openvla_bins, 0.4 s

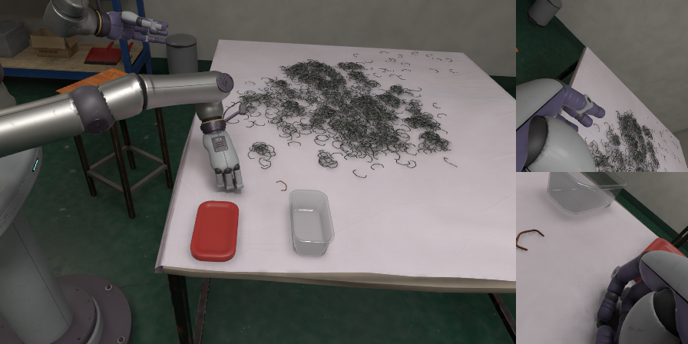R -71 34 977, 4 74 67, 30 63 -72, 0, tips 17 39 113, 24 59 114, 5 36 98, -11 31 88. L -267 -400 1016, 97 9 23, 19 33 -92, 106, tips 17 12 136, 28 -115 137, 5 -116 138, -18 -116 134. Camera 635, 5 -78 -63

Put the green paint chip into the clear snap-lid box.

128 125 126 128 128 128 0 128 131 127 128 126 127 128 125 122 128 127 122 128 128 128 128 128 128 255 128 128 128 128 128 128 128 128 128 128 128 128
